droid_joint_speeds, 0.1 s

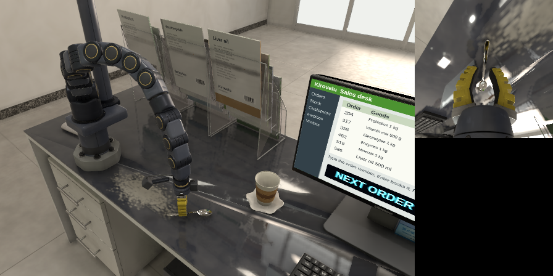R joints 30 19 -29 19 44 14 -53, 443 1 41, 0 0 -100, -66 75 0, 22. Camera 907 -433 707, -54 63 -56, 76 65 0

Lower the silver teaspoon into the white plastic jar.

[0.05, 0.08, 0.00, -0.03, -0.22, -0.05, 0.13, 0.83]
